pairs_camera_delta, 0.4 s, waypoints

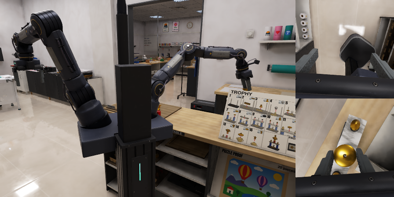R 639 -69 1152, 35 90 26, 0 27 -96, 46. L -643 -89 984, 0 96 27, 58 -22 78, 110. Base. Camera 1361, 0 -96 -27

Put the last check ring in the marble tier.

R: position x=+0 y=+5 z=+2 rotation rx=+0.1 ry=+0.0 rz=+0.0 grip=-10 | L: position x=+0 y=+0 z=+0 rotation rx=+0.0 ry=+0.0 rz=-0.1 | base forward=+0 left=+0 turn_left=+0.0
